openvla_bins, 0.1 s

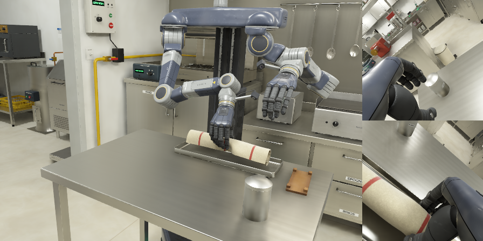R 168 88 1103, 5 97 23, -39 23 -89, 40, tips 18 1 124, 19 57 127, 3 55 127, -12 52 122, -28 55 108. L 264 -19 895, -21 98 -1, 49 12 86, 49, tips 15 -14 124, 21 -79 125, 4 -79 126, -12 -80 122, -28 -81 109. Base. Camera 448, 3 -96 -28

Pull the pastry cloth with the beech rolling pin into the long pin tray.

128 131 129 127 128 127 66 128 128 128 128 128 128 128 128 128 128 128 128 128 128 128 128 128 128 128 128 128 131 128 128 128 128 128 128 128 128 128 128 128 128 128 128 128 128 128 128
